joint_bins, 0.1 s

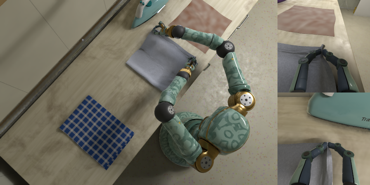R joints 98 46 -92 68 73 -37 112, 645 -252 25, 79 13 -59, 17 -99 0, 0, tips 0 2 95, 0 11 94. L joints 121 -6 -120 95 132 6 72, 360 -254 25, 8 -89 -44, -100 -9 0, 0, tips 0 2 96, 0 -8 97. Torso joints 270. Camera 324 270 1110, 14 -17 -98, -77 -63 0

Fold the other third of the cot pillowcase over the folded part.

128 128 128 128 128 128 127 0 128 126 130 128 131 131 129 128 128 128 128 128 128 1 128 131 132 128 125 134 128
